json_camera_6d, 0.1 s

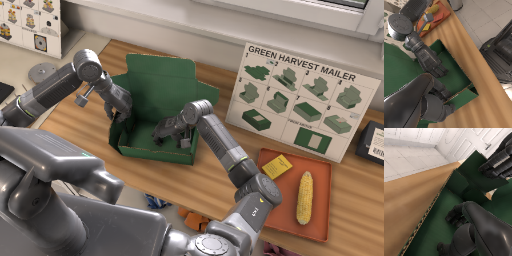R -81 57 1115, 3 56 83, -98 -15 13, 49, tips 14 15 124, 21 80 125, 4 80 125, -12 80 122, -27 82 110. L -252 -32 1033, -31 49 82, -94 -31 -17, 1, tips 16 -37 125, 21 -53 125, 3 -53 125, -13 -52 123, -28 -51 110. Base. Camera 1728, -3 -56 -83
{"right": {"position": [-0.081, 0.057, 1.115], "rotation": [-0.196, 0.819, -0.540, -0.980, -0.147, 0.133], "gripper": 0.049, "thumb": [0.014, 0.015, 0.124], "index": [0.021, 0.080, 0.125], "middle": [0.004, 0.080, 0.125], "ring": [-0.012, 0.080, 0.122], "little": [-0.027, 0.082, 0.110]}, "left": {"position": [-0.252, -0.032, 1.033], "rotation": [-0.170, 0.817, -0.551, -0.936, -0.308, -0.168], "gripper": 0.001, "thumb": [0.016, -0.037, 0.125], "index": [0.021, -0.053, 0.125], "middle": [0.003, -0.053, 0.125], "ring": [-0.013, -0.052, 0.123], "little": [-0.028, -0.051, 0.110]}, "base": [0.000, 0.000, 0.000]}

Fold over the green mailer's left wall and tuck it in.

{"right": {"position": [-0.079, 0.066, 1.124], "rotation": [-0.200, 0.814, -0.546, -0.979, -0.149, 0.136], "gripper": 0.053, "thumb": [0.018, 0.013, 0.125], "index": [0.021, 0.080, 0.126], "middle": [0.003, 0.083, 0.126], "ring": [-0.012, 0.079, 0.122], "little": [-0.027, 0.082, 0.110]}, "left": {"position": [-0.266, -0.032, 1.039], "rotation": [-0.170, 0.817, -0.551, -0.963, -0.257, -0.084], "gripper": 0.004, "thumb": [0.016, -0.036, 0.124], "index": [0.022, -0.055, 0.125], "middle": [0.003, -0.056, 0.125], "ring": [-0.013, -0.055, 0.123], "little": [-0.028, -0.053, 0.110]}, "base": [0.000, 0.000, 0.000]}
